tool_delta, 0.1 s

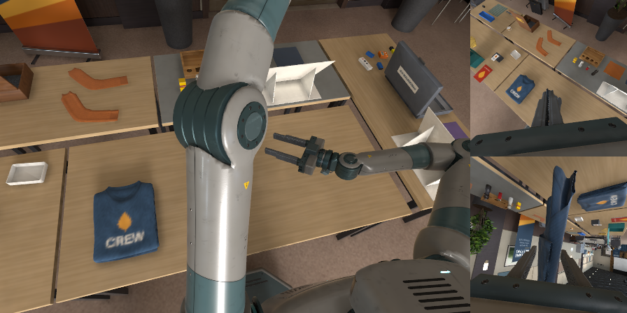R 188 745 488, -85 26 46, -48 0 -88, 63. L 8 363 561, -41 88 24, 52 0 85, 3. Base. Camera 1253, 6 86 50, 100 -7 0

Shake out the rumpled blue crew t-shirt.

R497501514505500502493 L500500500500500500501 B500500500
